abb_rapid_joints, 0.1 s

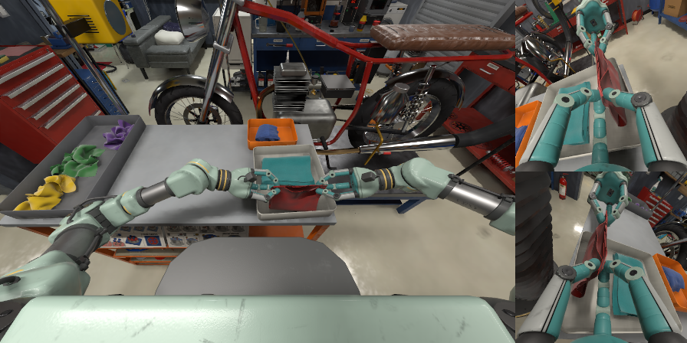R joints 43 73 -64 112 156 -53 22, 390 -199 1032, 8 92 -38, 99 -12 -8, 1, tips 0 -10 149, 5 6 147, -2 7 146. L joints 43 37 -62 124 85 -46 90, 390 -56 1034, 10 -92 -38, -99 -14 8, 1, tips 0 11 145, 6 -5 143, -4 -5 143. Torso joints 460. Base. Head 0 52. Camera 100 -1 1489, 61 0 -79, 0 -100 0
T_ROB_R: MoveAbsJ [42.8,73.2,-63.9,112.2,155.7,-52.8,22.3], vmax, fine, tool0;
T_ROB_R: g_MoveTo 0.8;
T_ROB_R: Set_thumb [0.0,-10.2,148.6];
T_ROB_R: Set_index [5.3,5.7,146.7];
T_ROB_R: Set_middle [-2.3,6.7,146.4];
T_ROB_L: MoveAbsJ [42.6,36.8,-62.1,123.8,84.5,-45.9,89.7], vmax, fine, tool0;
T_ROB_L: g_MoveTo 0.7;
T_ROB_L: Set_thumb [0.0,11.0,144.9];
T_ROB_L: Set_index [5.8,-4.6,143.3];
T_ROB_L: Set_middle [-3.9,-5.3,142.8];
Set_torso [460.0];
Set_base [0.0,0.0,0.0];
Set_head [0.0,52.0];

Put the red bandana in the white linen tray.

T_ROB_R: MoveAbsJ [43.3,73.6,-66.8,113.6,149.5,-44.1,30.6], vmax, fine, tool0;
T_ROB_R: g_MoveTo 14.5;
T_ROB_R: Set_thumb [0.0,11.6,136.5];
T_ROB_R: Set_index [-14.2,-8.0,131.7];
T_ROB_R: Set_middle [15.8,-8.6,131.5];
T_ROB_L: MoveAbsJ [38.8,35.4,-60.0,124.1,74.3,-48.9,106.3], vmax, fine, tool0;
T_ROB_L: g_MoveTo 0.0;
T_ROB_L: Set_thumb [0.0,-2.2,137.7];
T_ROB_L: Set_index [-8.1,4.4,133.3];
T_ROB_L: Set_middle [6.9,3.7,134.7];
Set_head [-0.1,52.0];
